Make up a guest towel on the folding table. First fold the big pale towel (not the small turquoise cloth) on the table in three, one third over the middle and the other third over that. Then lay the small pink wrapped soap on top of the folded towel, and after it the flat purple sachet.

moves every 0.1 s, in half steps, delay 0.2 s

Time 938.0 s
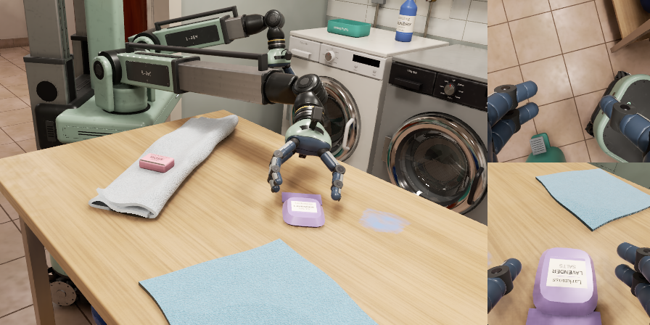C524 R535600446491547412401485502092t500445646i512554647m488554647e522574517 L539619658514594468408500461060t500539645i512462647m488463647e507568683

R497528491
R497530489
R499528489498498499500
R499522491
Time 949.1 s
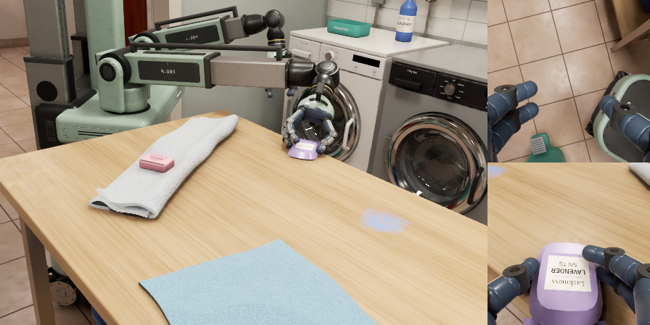C524 R543607516470546417404485526047t500463645i512521645m488534647e538580575 L539619658514594468408500461060t500539645i512462647m488463647e507568683

hold
R499500502
hold
hold
Rt500491500i500499500m500508501
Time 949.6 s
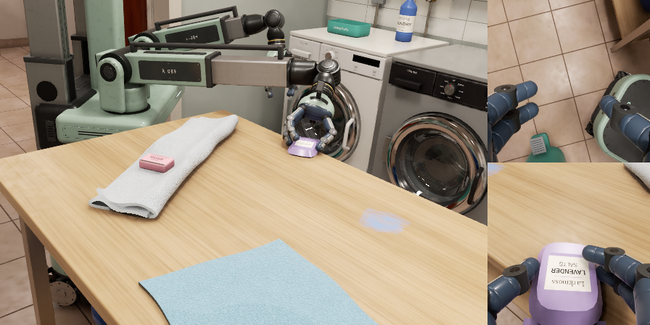C524 R543607518469547417405485526047t500463645i512521645m488534647e538580576 L539619658514594468408500461060t500539645i512462647m488463647e507568683

hold
Rt500491500
Rt500491499m500508500
Rt500491499m500508500
Rm500507500
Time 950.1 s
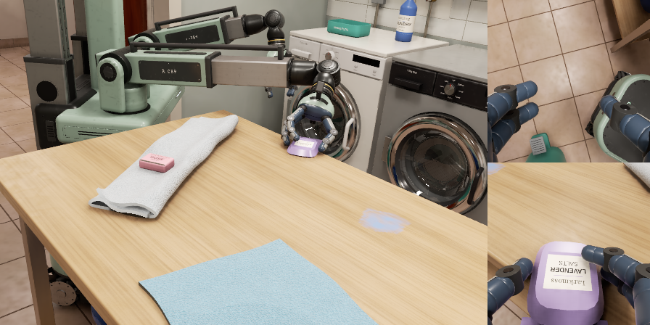C524 R543607518469547417405485526059t500454645i512520645m488541648e538580576 L539619658514594468408500461060t500539645i512462647m488463647e507568683

Rt500496500m500506499
Rm500505499
Rt500499501m500504499
Rt500498501
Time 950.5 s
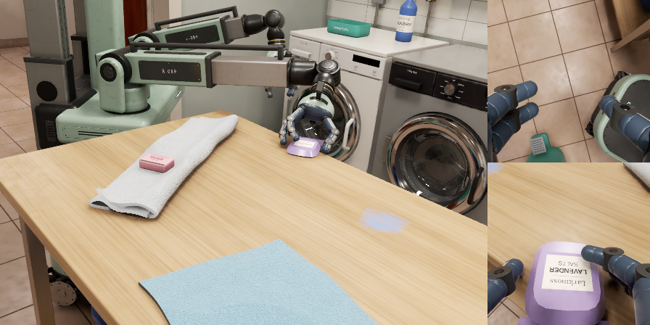C524 R543607518469547417405485526071t500446645i512520645m488549648e538580576 L539619658514594468408500461060t500539645i512462647m488463647e507568683

hold
Rt500498500
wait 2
R507496511502498507500t500504500i500531502m500499500
R519494520504494514500
R529494534509488526500
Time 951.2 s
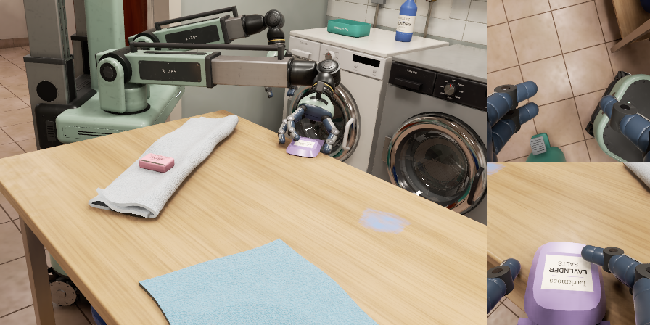C524 R543607518469547417405485526076t500444645i512521645m488552647e538580577 L539619658514594468408500461060t500539645i512462647m488463647e507568683

R536494540514482538500
R536496540518478550500
R533500535522476557500
R527504529525474562500
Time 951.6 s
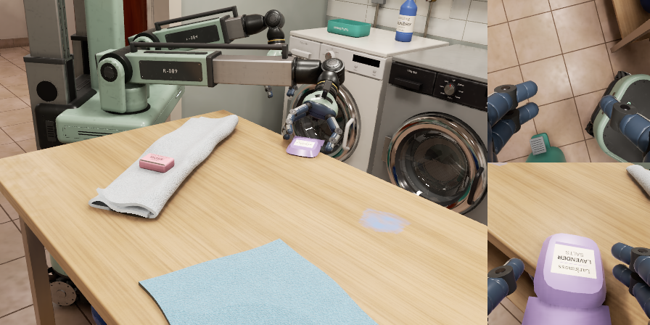C524 R548606523468546417407470519086t500448645i512550647m488551647e544580581 L539619658514594468408500461060t500539645i512462647m488463647e507568683

R522506523524472564500
R516506515524472564500
R510506509524472564500
R503506503524472564500
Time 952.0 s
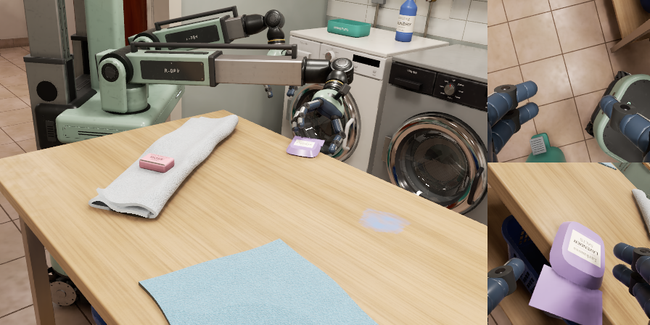C524 R552607527465546418421439500086t500448645i512550647m488551647e550581583 L539619658514594468408500461060t500539645i512462647m488463647e507568683

R495508496524472564500
R485508489524472566500
R478508483524472564500
R479506481521476555500
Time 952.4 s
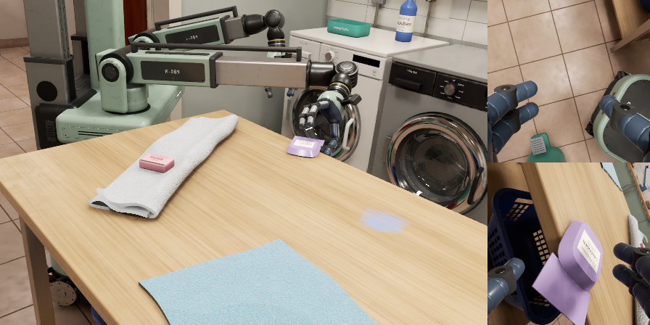C524 R552608528462543418448417480086t500448645i512550647m488551647e551584583 L539619658514594468408500461060t500539645i512462647m488463647e507568683

R482504484516482543500
R487502488510488528500
hold
hold
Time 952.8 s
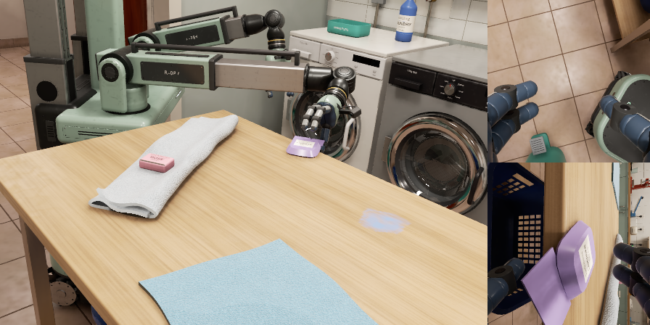C524 R549609525459541418477409466086t500448645i512550647m488551647e549586581 L539619658514594468408500461060t500539645i512462647m488463647e507568683

hold
hold
hold
R499494502t500507500i500495500m500496500
R500492500
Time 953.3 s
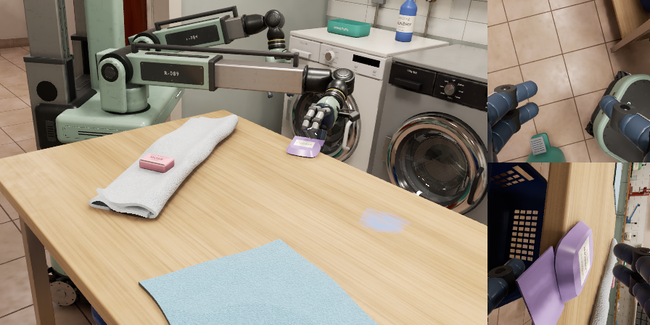C524 R548610524459540418482408464086t500448645i512550647m488551647e549586581 L539619658514594468408500461060t500539645i512462647m488463647e507568683

Rm500496500
Rt500502500i500495500m500495500
Ri500495500
Rt500496500i500495500m500495500
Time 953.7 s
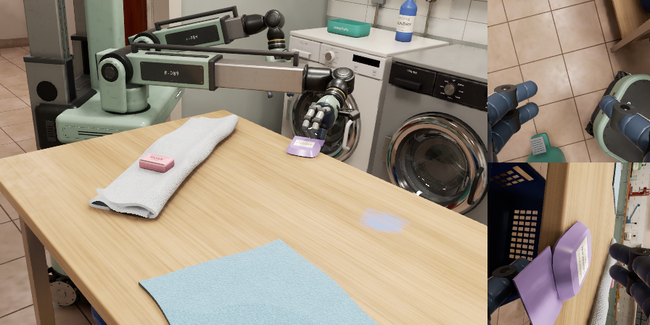C524 R548609524459540418482408464075t500454645i512545647m488547647e549585581 L539619658514594468408500461060t500539645i512462647m488463647e507568683

Ri500495500m500495500
Ri500495500m500495500
Rt500498500i500495500m500495500
Ri500495500m500495500
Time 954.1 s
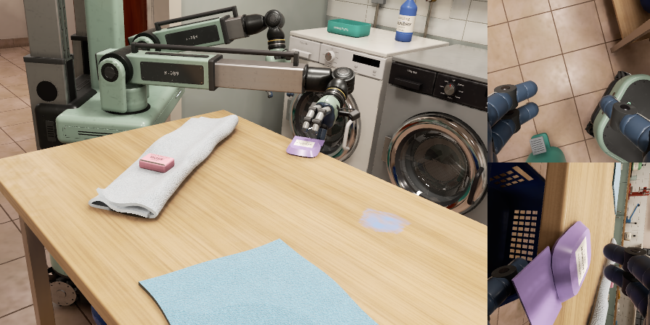C524 R548609524459540418482408464072t500451646i512539647m488541647e549585581 L539619658514594468408500461060t500539645i512462647m488463647e507568683

Ri500495500m500495500
Ri500495500m500495500
Ri500495500m500495500
Ri500495500m500495500
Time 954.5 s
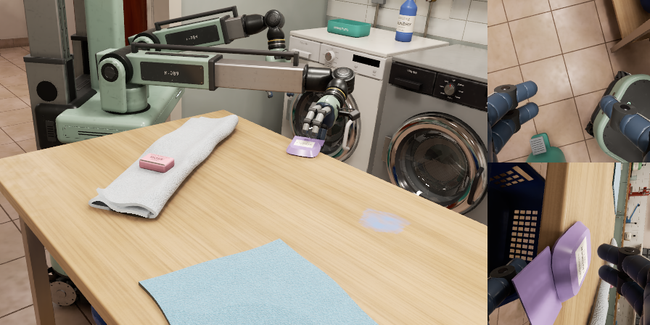C524 R548609524459540418482408464068t500450646i512534647m488536647e549585581 L539619658514594468408500461060t500539645i512462647m488463647e507568683

Ri500495500m500495500
Ri500495500m500495500
Ri500495500m500494500
Ri500495500m500494500
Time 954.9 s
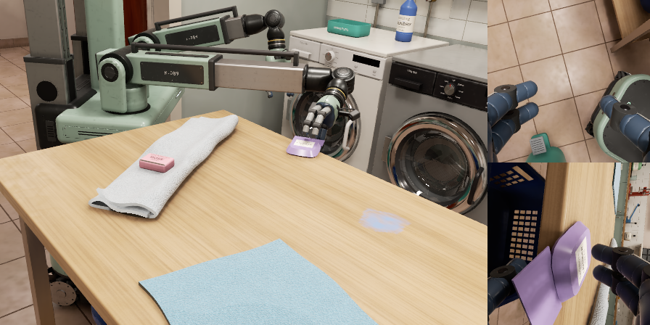C524 R548609524459540418482408464062t500450646i512528647m488530647e549585581 L539619658514594468408500461060t500539645i512462647m488463647e507568683

Ri500495500m500494500
Ri500495500m500494500
Ri500495500m500494500
Ri500495500m500494500
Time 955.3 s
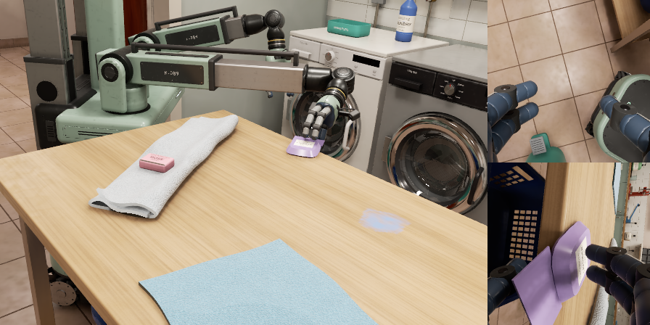C524 R548609524459540418482408464056t500450646i512522647m488523647e549585581 L539619658514594468408500461060t500539645i512462647m488463647e507568683

Ri500495500m500494500
Ri500495500m500494500
Ri500494500m500494500
Ri500494500m500494500
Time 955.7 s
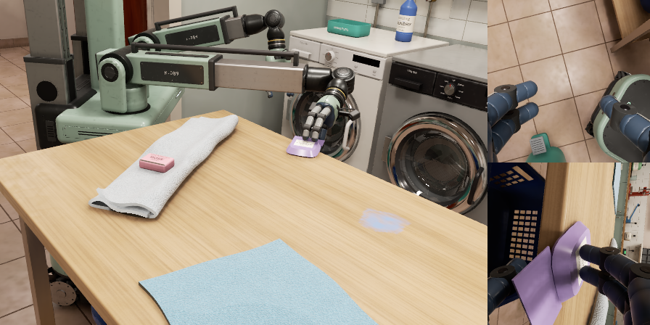C524 R548609524459540418482408464049t500450646i512517647m488516647e549585581 L539619658514594468408500461060t500539645i512462647m488463647e507568683

Ri500494500m500494500
Rt500503500i500499499m500498499
Rt500507500i500496498m500496498
Rt500513499i500493496m500492496
Rt500517499i500489496m500488495
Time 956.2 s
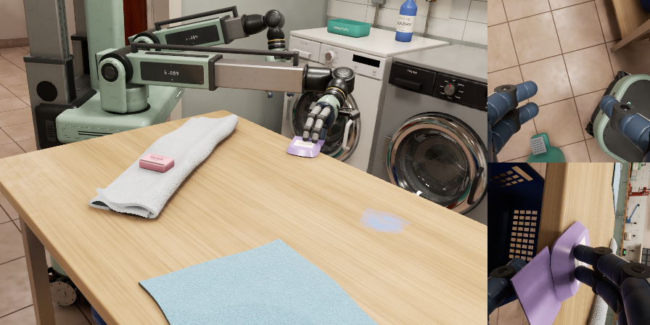C524 R548609524459540418482408464044t500451646i512513647m488512647e549585581 L539619658514594468408500461060t500539645i512462647m488463647e507568683

Ri500490496
Rt500512498i500487496m500486495
Rt500510498i500486497m500485496
Rt500508498i500486497m500485496
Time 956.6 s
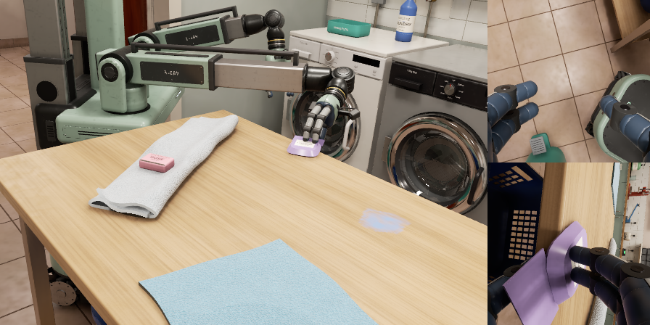C524 R548608524459540418482408464022t500468645i512507645m488507645e549585581 L539619658514594468408500461060t500539645i512462647m488463647e507568683

Rt500505499i500487496m500486496
hold
hold
hold
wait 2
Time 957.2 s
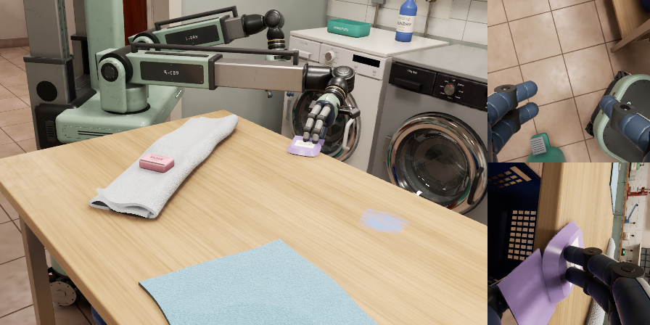C524 R548608524459539418482408465013t500474644i512503646m488503646e549585581 L539619658514594468408500461060t500539645i512462647m488463647e507568683

R500506500
R500502500
R500498500
R500496500
R500492500i500490496
R500488500t500507498i500491496m500490495
R499482502i500492496
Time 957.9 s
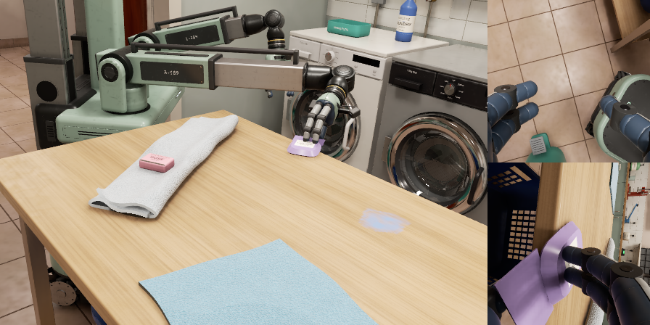C524 R548607524459540418482408464013t500471644i512501645m488501646e549584581 L539619658514594468408500461060t500539645i512462647m488463647e507568683

R500480500t500511497i500489496m500489495
R500476500
R499472498
R496468493
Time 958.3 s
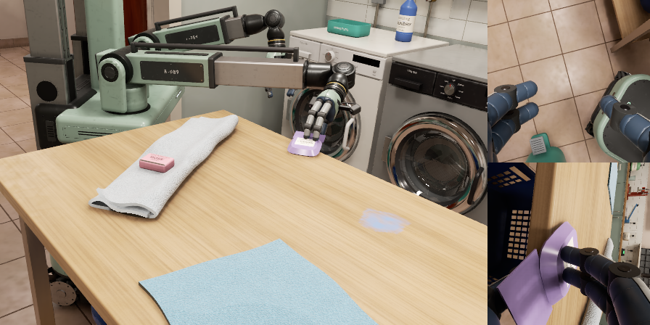C524 R548604524459540418482408464011t500472644i512500646m488500646e549582581 L539619658514594468408500461060t500539645i512462647m488463647e507568683

R493468489t500512497m500491496
R492468485
R492472485
hold
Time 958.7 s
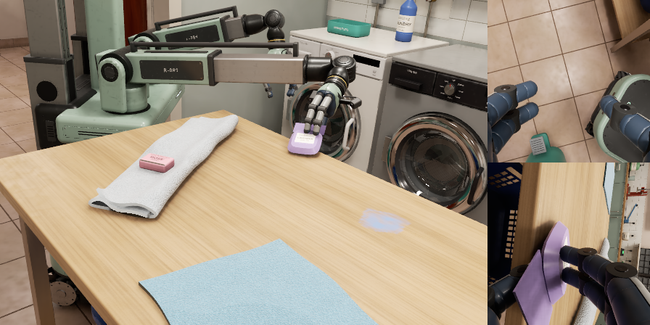C524 R547600523459540418482409464010t500473644i512499646m488499646e548578580 L539619658514594468408500461060t500539645i512462647m488463647e507568683

R495488494
R499494498
hold
hold
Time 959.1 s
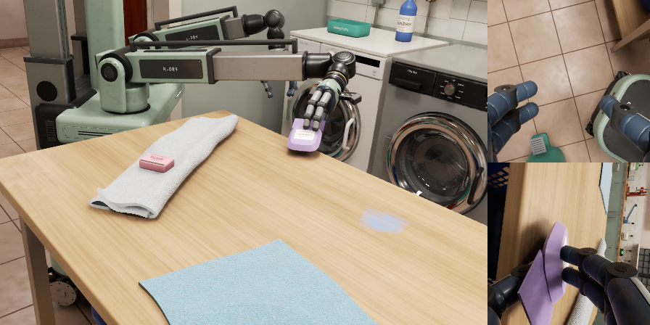C524 R547598521459540418482408464010t500473644i512500646m488499646e548576578 L539619658514594468408500461060t500539645i512462647m488463647e507568683

hold
R488486498
R475472494t500511498i500489494m500490495
R451452489502502499500
R434436484
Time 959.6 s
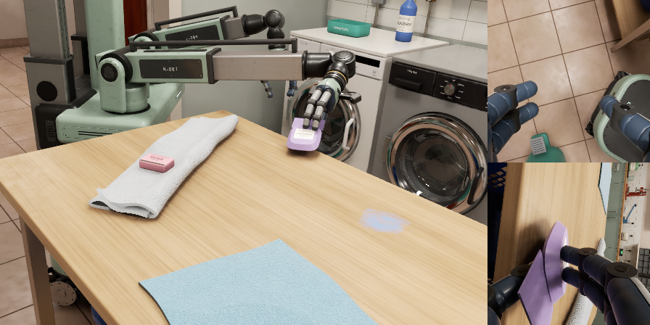C524 R546596521459540418482408464010t500473644i512500646m488499646e546574578 L539619658514594468408500461060t500539645i512462647m488463647e507568683

R416434481502502499500
R404440479503504497500
R394452476505504497500
R389462474505504497500
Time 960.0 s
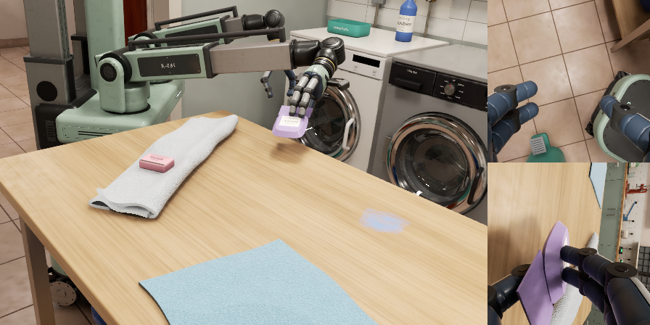C524 R534587518459542419481409463010t500473644i512499646m488499646e536566575 L539619658514594468408500461060t500539645i512462647m488463647e507568683

R385472471505504497500
R385480471505504497500
R385486473507506498500
R385490473507506498500
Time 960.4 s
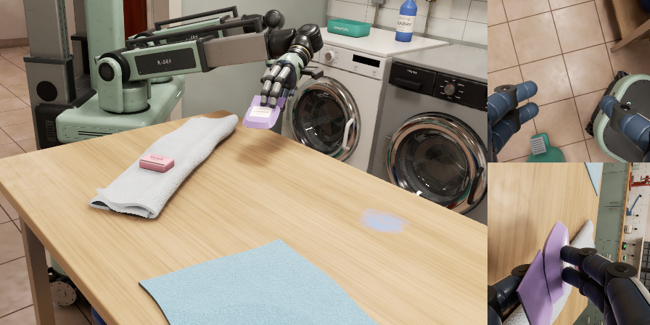C524 R516582514458545421478411460010t500473644i512499646m488499646e519561571 L539619658514594468408500461060t500539645i512462647m488463647e507568683

R383494473507506498500
R383496473506504495500
R383502473506504495500
R385508473505504497500
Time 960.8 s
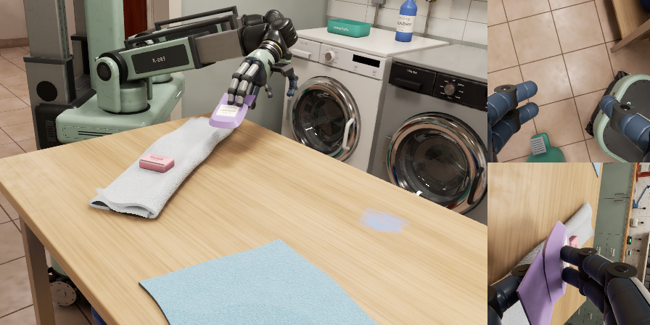C524 R498581509457549424476413457010t500473644i512499646m488499646e503559567 L539619658514594468408500461060t500539645i512462647m488463647e507568683

R392524475505506497500
R405538477505504497500
R431550485
R457552491
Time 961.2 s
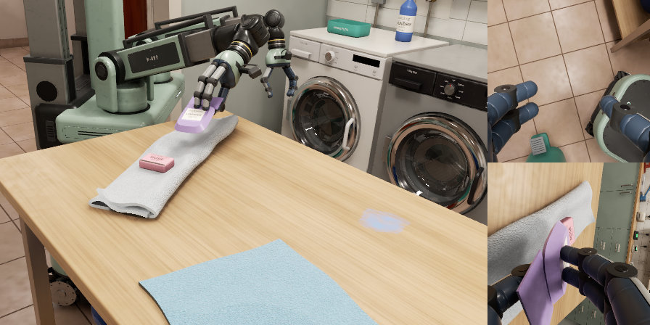C524 R480584505456552427473415455010t500473644i512499646m488499646e488561564 L539619658514594468408500461060t500539645i512462647m488463647e507568683

R480544498
R492534500
R498522501
R500514500
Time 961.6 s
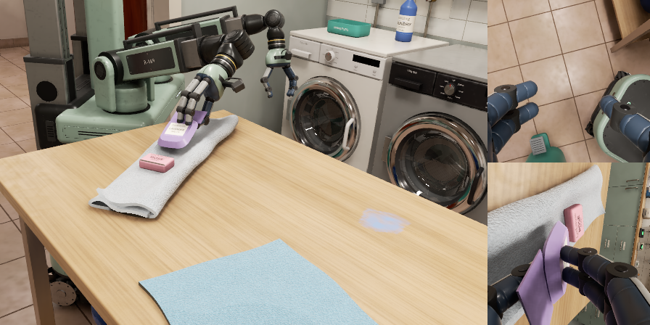C524 R475592504456553427472415455010t500473644i512499646m488499646e483567563 L539619658514594468408500461060t500539645i512462647m488463647e507568683

R500508500
hold
hold
hold
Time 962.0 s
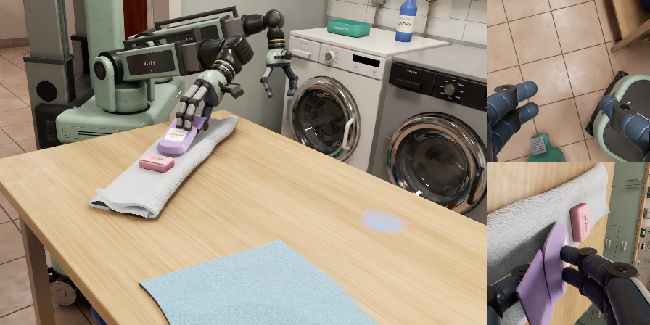C524 R475594504456553427472415455010t500473644i512499646m488499646e483568563 L539619658514594468408500461060t500539645i512462647m488463647e507568683

Rt499500500i500510504m500510504
Ri500507502m500507502
Ri500506501m500506501
Ri500505500m500505500
Ri500507501m500507501
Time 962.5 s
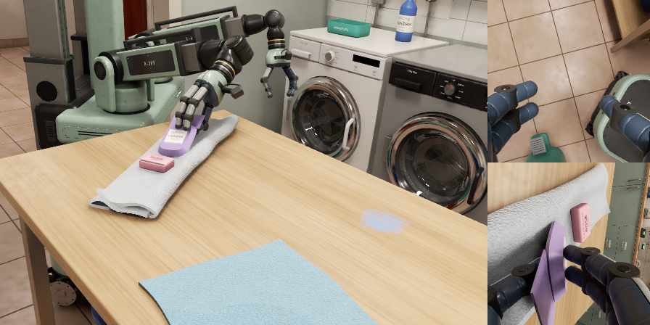C524 R475594504456553427472415455015t500473644i512505649m488505648e483568563 L539619658514594468408500461060t500539645i512462647m488463647e507568683

Ri500508502m500508502
Ri500508502m500508502
Ri500508501m500508501
Ri500507501m500507501
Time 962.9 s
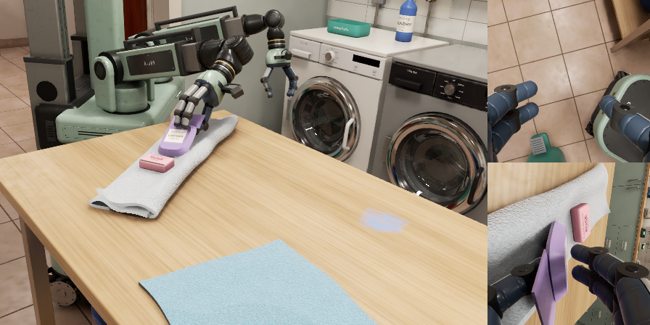C524 R475594504456553427472415455023t500473644i512513650m488513649e483568563 L539619658514594468408500461060t500539645i512462647m488463647e507568683

Ri500506500m500506500
hold
hold
hold
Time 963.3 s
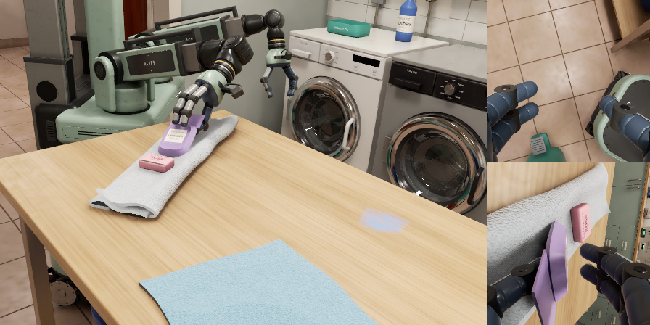C524 R475594504456553427472415455031t500473644i512520650m488520650e483568563 L539619658514594468408500461060t500539645i512462647m488463647e507568683

hold
R501500504
R503502509502502501500
R505506516
R508508521504500499500
R510510528505500497500
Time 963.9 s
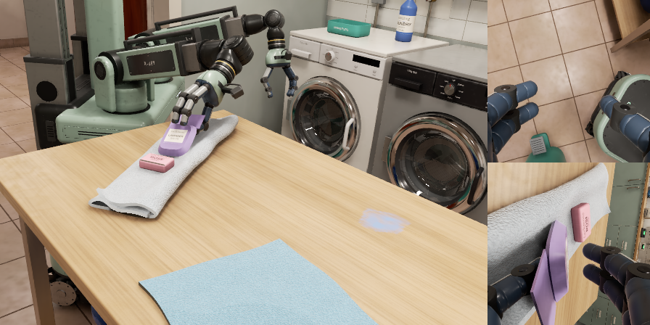C524 R475594504456553428472415455032t500473644i512522650m488522650e483568564 L539619658514594468408500461060t500539645i512462647m488463647e507568683

R511512533505500497500
R510510535505500497500
R510510535505502497500
R510508535506502495500
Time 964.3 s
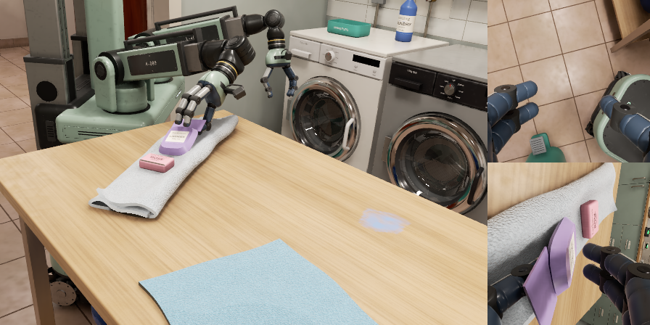C524 R476596509456555429471417453032t500473644i512522650m488522650e484569567 L539619658514594468408500461060t500539645i512462647m488463647e507568683

R512506535506502495500
R514502538505502497500
R513496540505504497500
R514490542
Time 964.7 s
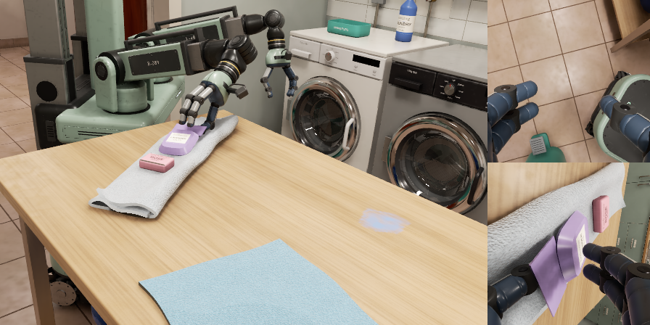C524 R478598514457558431469419451032t500473644i512522650m488522650e485569570 L539619658514594468408500461060t500539645i512462647m488463647e507568683

R514486542502504499500
R511488533
Ri500501499m500501499
Ri500503499m500503499
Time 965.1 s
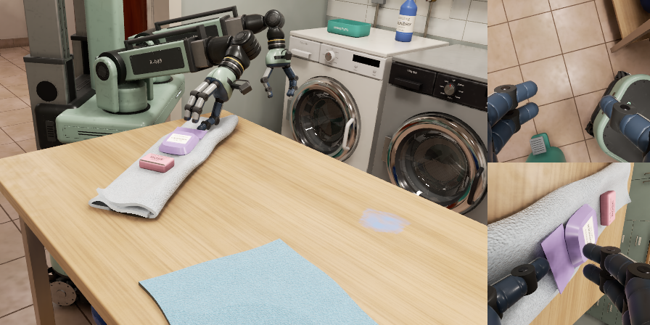C524 R480597521456560433468420450032t500473644i512522650m488522650e487567575 L539619658514594468408500461060t500539645i512462647m488463647e507568683

Ri500505499m500505499
Ri500504499m500504499
Ri500502499m500502499
R500494500t500497501i500504497m500504497
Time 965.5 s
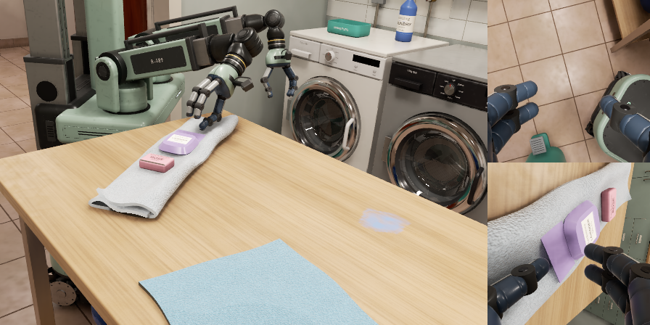C524 R481596522456560433467420450035t500473644i512525649m488525649e487567575 L539619658514594468408500461060t500539645i512462647m488463647e507568683

R501472504t500485501i500515498m500515498
R503446509t500484501i500517499m500517499
R508416515500498500500
R513398521498496499500
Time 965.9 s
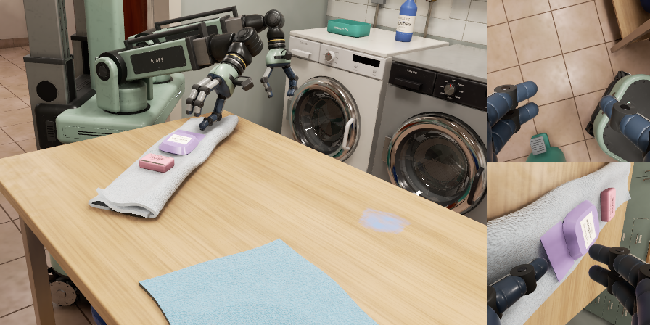C524 R481594522456560433467420450052t500465645i512533647m488533647e487564575 L539619658514594468408500461060t500539645i512462647m488463647e507568683

R522388525498490501500
R530386530495484503500t500499500
R540388533492478506500
R544394534490474505500
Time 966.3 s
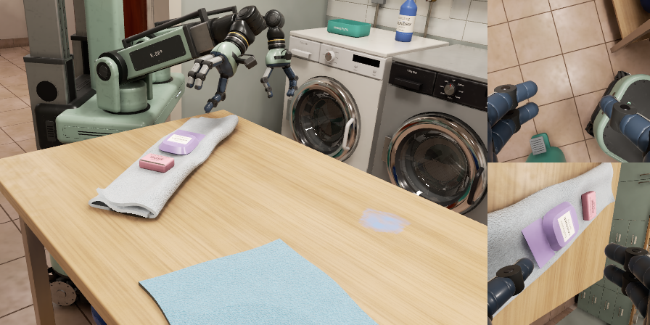C524 R483579526458560431469420449069t500457645i512543647m488543647e489551579 L539619658514594468408500461060t500539645i512462647m488463647e507568683

R541410531490476505500
R534430525491480503500
R522456517
R512476510
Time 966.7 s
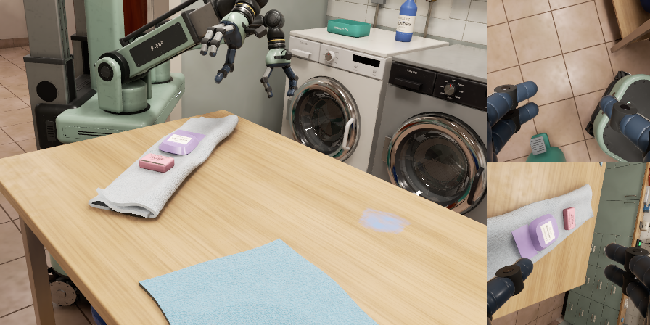C524 R490563530466555424478417449070t500456645i512543647m488543647e491541586 L539619658514594468408500461060t500539645i512462647m488463647e507568683

hold
hold
hold
R500498500
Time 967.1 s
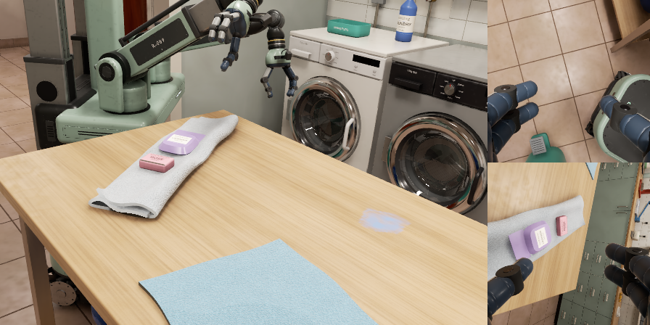C524 R492559532469553421480416450070t500456645i512543647m488543647e491540588 L539619658514594468408500461060t500539645i512462647m488463647e507568683

hold
hold
hold
hold
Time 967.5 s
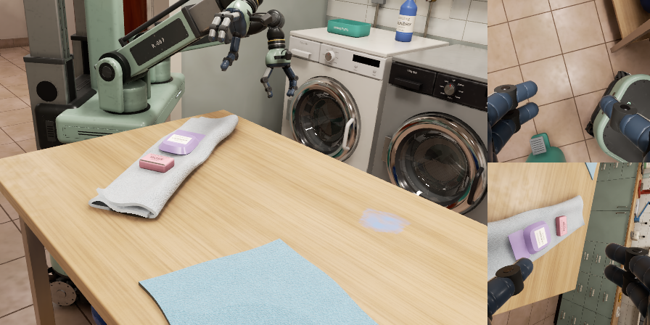C524 R492559532469553421480415450070t500456645i512543647m488543647e491540588 L539619658514594468408500461060t500539645i512462647m488463647e507568683

hold
hold
hold
hold
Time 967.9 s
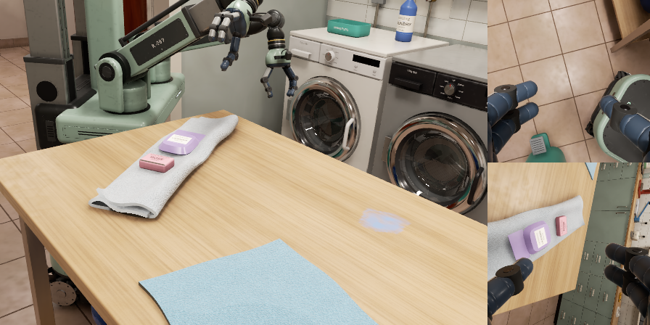C524 R492559532469553421480415450070t500456645i512543647m488543647e491540588 L539619658514594468408500461060t500539645i512462647m488463647e507568683

done
